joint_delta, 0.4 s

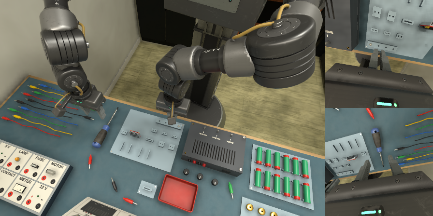R joints 101 14 -122 75 -64 17 -40, 613 -183 148, 0 0 -100, 20 -98 0, 52. L joints 95 2 -121 100 -58 0 18, 458 48 77, 0 0 -100, 20 -98 0, 8. Torso joints 781. Base. Camera 777 200 719, -45 -28 -85, -50 86 -2

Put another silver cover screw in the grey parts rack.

R500501500501500500500500 L458491482465516475478497 B500500500
